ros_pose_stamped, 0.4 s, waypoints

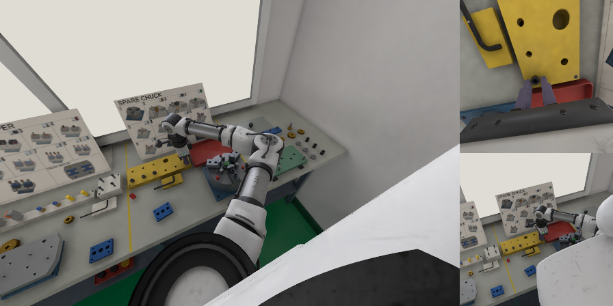R 756 -44 889, 0 0 -100, 100 0 0, 19. Base. Head -26 49. Camera 240 -34 1477, 60 -29 -75, -44 -90 0
pose: {position: {x: 0.7559, y: -0.0443, z: 0.8894}, orientation: {x: 0.708, y: 0.706, z: 0.000, w: 0.000}}
gripper: {position: 0.0194}
base: {forward: 0.0000, left: 0.0000, turn_left: 0.000}
head: {pan: -0.450, tilt: 0.849}

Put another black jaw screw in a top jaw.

pose: {position: {x: 0.7558, y: -0.0443, z: 0.8930}, orientation: {x: 0.709, y: 0.706, z: 0.000, w: 0.001}}
gripper: {position: 0.0002}
base: {forward: -0.0001, left: 0.0001, turn_left: 0.000}
